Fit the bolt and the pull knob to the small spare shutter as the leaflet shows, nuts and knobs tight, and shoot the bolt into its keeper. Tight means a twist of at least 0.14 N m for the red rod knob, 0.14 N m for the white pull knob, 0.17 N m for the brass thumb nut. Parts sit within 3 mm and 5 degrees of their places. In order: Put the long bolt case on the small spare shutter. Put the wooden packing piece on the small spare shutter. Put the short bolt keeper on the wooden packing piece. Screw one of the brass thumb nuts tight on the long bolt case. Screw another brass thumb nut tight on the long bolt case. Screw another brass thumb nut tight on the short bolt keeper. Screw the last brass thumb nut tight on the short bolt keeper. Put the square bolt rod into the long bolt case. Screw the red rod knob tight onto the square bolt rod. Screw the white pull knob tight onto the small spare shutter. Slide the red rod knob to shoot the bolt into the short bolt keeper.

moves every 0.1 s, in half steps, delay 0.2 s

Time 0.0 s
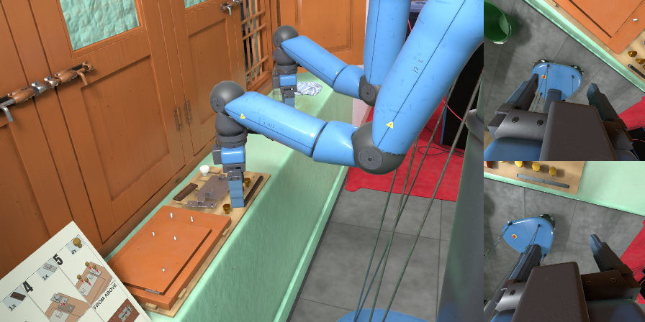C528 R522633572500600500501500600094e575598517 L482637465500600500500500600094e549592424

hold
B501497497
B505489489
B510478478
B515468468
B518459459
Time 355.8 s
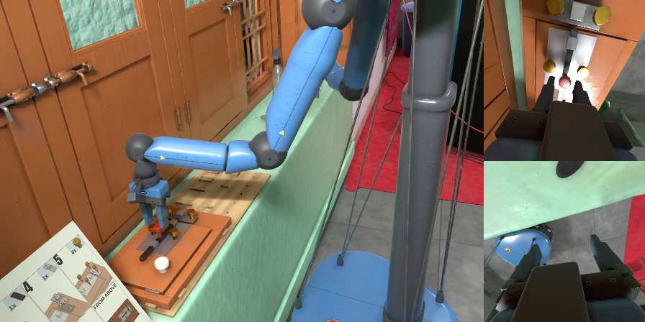C528 R555668684500600500547500588094e582630612 L422676493500600500592500461036e502625495

L503512499
hold
hold
L500498500500500500464
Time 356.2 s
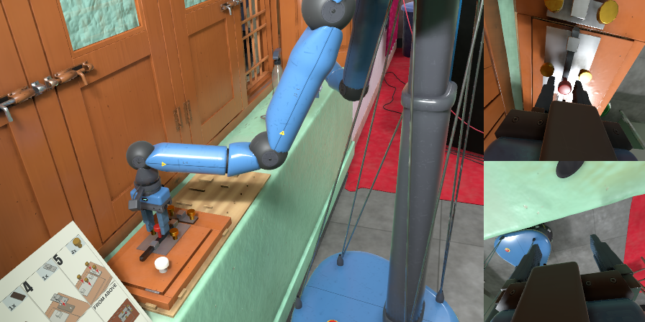C528 R555668684500600500547500588094e582630612 L422680493500600500592500461036e502625495

hold
hold
L500500500
hold
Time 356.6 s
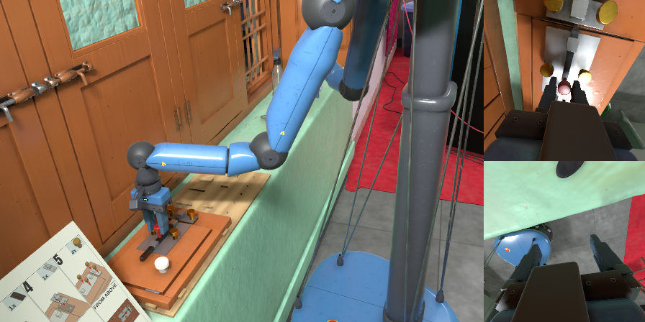C528 R555668684500600500547500588094e582630612 L422680493500600500592500461023e502625495

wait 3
L505500513
L512500527
L515500535
L517498536
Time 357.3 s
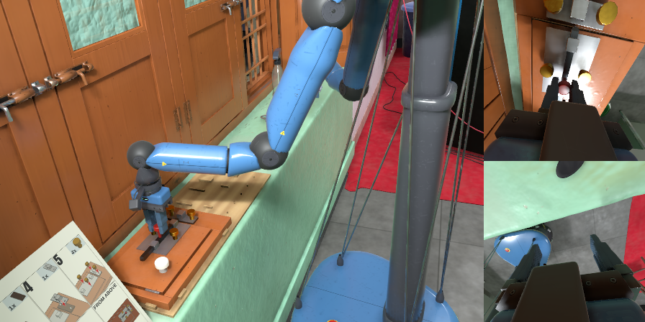C528 R555668684500600500547500588094e582630612 L423680495500600500592500461023e503626496

L516498533
L512498527
L507498514
hold
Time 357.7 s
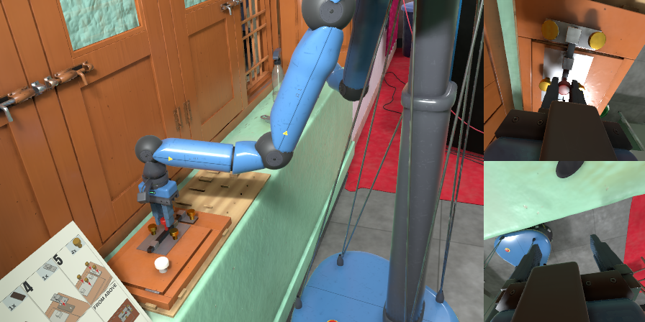C528 R555668684500600500547500588094e582630612 L427680503500600500592500461023e506627498

L502498501
hold
hold
L500498500
L500498500500500500517
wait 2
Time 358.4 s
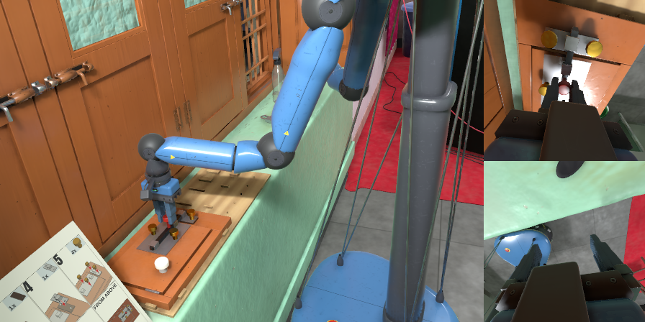C528 R555668684500600500547500588094e582630612 L427680504500600500592500461023e507627498

hold
hold
hold
L500492500
L500476500
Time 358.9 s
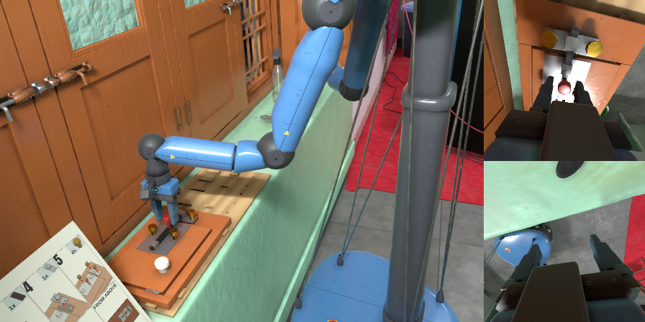C528 R555668684500600500547500588094e582630612 L427680504500600500592500461040e507627498

L500460500500500500540
L500448500
L500448500
L500454500
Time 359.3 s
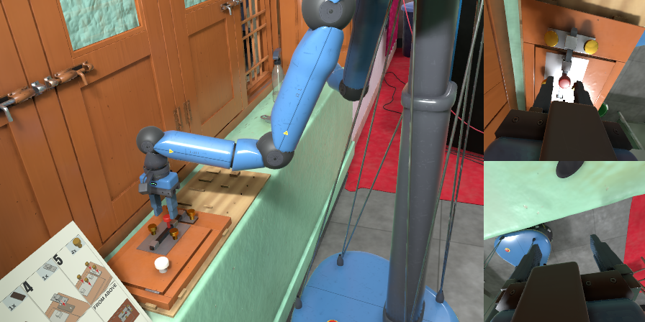C528 R555668684500600500547500588094e582630612 L427672504500600500592500461041e506627498

L500468500
hold
L500498500
hold
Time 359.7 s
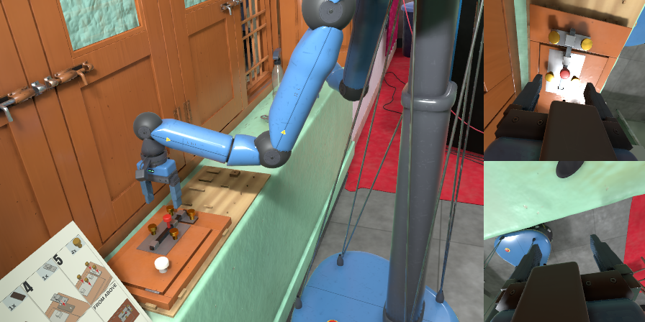C528 R555668684500600500547500588094e582630612 L427665504500600500592500461080e504626498

hold
hold
hold
hold
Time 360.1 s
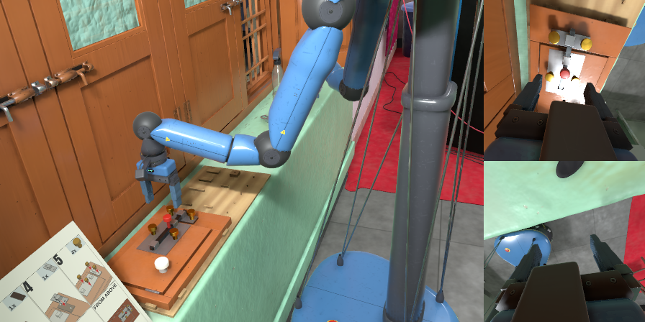C528 R555668684500600500547500588094e582630612 L427665504500600500592500461080e504626498

hold
hold
hold
hold
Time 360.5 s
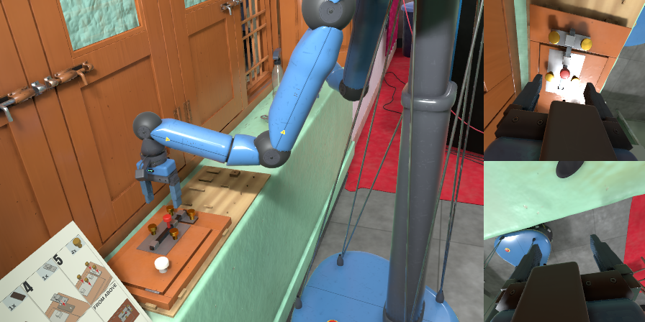C528 R555668684500600500547500588094e582630612 L427665504500600500592500461080e504626498

done
